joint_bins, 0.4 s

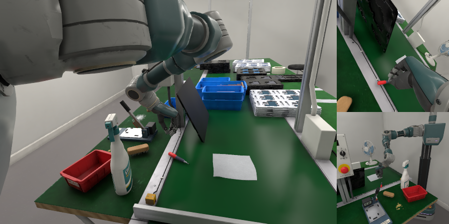R joints 80 62 -109 84 61 -87 137, 486 -470 121, -1 1 -100, -28 -96 -1, 0, tips 15 42 124, 21 53 125, 4 52 125, -13 51 122, -28 53 109. Torso joints 760. Camera -157 -122 485, 82 -45 -36, -51 -86 -7

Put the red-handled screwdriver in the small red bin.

132 133 114 139 117 143 120 4 128 121 129 128 133 129 128 133 128 128 134 128 128 133 128 127
